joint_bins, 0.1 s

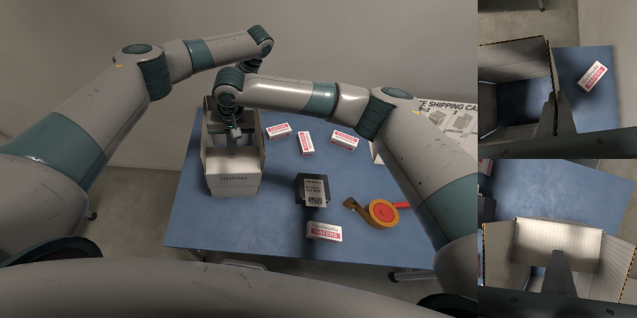R joints 71 6 -87 97 71 -93 80, 513 87 1043, 0 0 -100, -17 99 0, 0. L joints 77 8 -89 56 69 -99 -31, 725 126 1039, -5 34 -94, 98 17 1, 3. Torso joints 916. Base. Head 8 58. Camera 126 10 1626, 52 7 -85, 14 -99 0

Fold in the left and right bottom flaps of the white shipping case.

125 129 126 130 124 130 129 0 128 127 128 125 129 127 126 33 128 128 128 128 128 128
